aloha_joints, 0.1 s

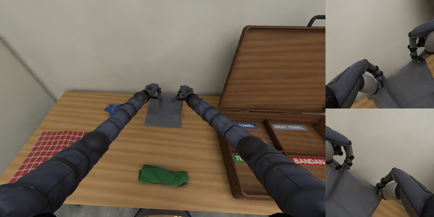R joints 44 16 -53 58 0 -26 61, 749 -108 160, 43 20 -88, 90 0 43, 0, tips 15 41 125, 23 47 125, 7 52 126, -10 43 56, -22 42 51. L joints 47 3 -42 43 23 -18 21, 763 30 160, 38 -28 -88, -88 18 -44, 0, tips 16 -42 123, 24 -55 125, 7 -54 125, -10 -43 56, -22 -41 51. Torso joints 863. Base. Head 0 50. Camera 126 0 770, 64 0 -77, 0 -100 0
[0.812, 0.061, -0.726, 0.748, 0.400, -0.307, 0.362, 0.00, 0.016, -0.042, 0.123, 0.024, -0.055, 0.125, 0.007, -0.054, 0.125, -0.010, -0.043, 0.056, -0.022, -0.041, 0.051, 0.774, 0.286, -0.920, 1.008, -0.004, -0.455, 1.064, 0.00, 0.015, 0.041, 0.125, 0.023, 0.047, 0.125, 0.007, 0.052, 0.126, -0.010, 0.043, 0.056, -0.022, 0.042, 0.051, 0.863, 0.000, 0.000, 0.000, 0.000, 0.872]

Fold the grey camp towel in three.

[0.811, 0.061, -0.724, 0.750, 0.397, -0.308, 0.363, 0.00, 0.016, -0.050, 0.120, 0.023, -0.051, 0.124, 0.006, -0.049, 0.122, -0.010, -0.043, 0.056, -0.021, -0.041, 0.052, 0.773, 0.285, -0.918, 1.008, -0.006, -0.455, 1.065, 0.00, 0.016, 0.057, 0.120, 0.022, 0.043, 0.123, 0.006, 0.044, 0.122, -0.010, 0.043, 0.056, -0.021, 0.041, 0.051, 0.863, 0.000, 0.000, 0.000, 0.000, 0.875]
